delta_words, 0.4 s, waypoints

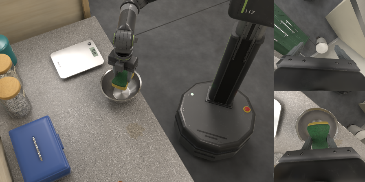R -50 1110 766, -5 99 -11, 92 0 -39, 48. L 569 1147 346, 0 100 0, 95 0 -31, 110. Camera 1238, 1 85 53, 100 -1 0

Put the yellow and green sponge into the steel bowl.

R left 2 away 3 tipaway 0 close 2 L down 1
